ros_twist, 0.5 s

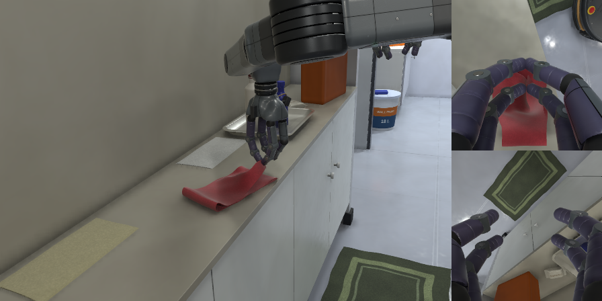R 644 -39 1124, 0 0 -100, 0 100 0, 79, tips 22 -49 176, 22 49 176, -22 49 176, -22 -49 176. L 508 485 905, 1 0 -100, -93 -37 -1, 0, tips 22 4 177, 22 -9 177, -22 -9 178, -22 9 178. Camera -434 884 1320, 89 -26 -36, -31 -95 -7

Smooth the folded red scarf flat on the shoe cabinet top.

right_twist: {linear: {x: 0.000, y: 0.000, z: 0.000}, angular: {x: 0.00, y: 0.00, z: 0.00}}
right_gripper: {position: 0.080}
right_thumb: {thumb_x: 0.000, thumb_y: 0.000, thumb_z: 0.000}
right_index: {index_x: 0.000, index_y: 0.000, index_z: 0.000}
right_middle: {middle_x: 0.000, middle_y: 0.000, middle_z: 0.000}
right_ring: {ring_x: 0.000, ring_y: 0.000, ring_z: 0.000}
left_twist: {linear: {x: -0.017, y: -0.010, z: 0.022}, angular: {x: 0.00, y: 0.00, z: 0.00}}
left_gripper: {position: 0.000}
left_thumb: {thumb_x: 0.000, thumb_y: 0.000, thumb_z: 0.000}
left_index: {index_x: 0.000, index_y: 0.000, index_z: 0.000}
left_middle: {middle_x: 0.000, middle_y: 0.000, middle_z: 0.000}
left_ring: {ring_x: 0.000, ring_y: 0.000, ring_z: 0.000}
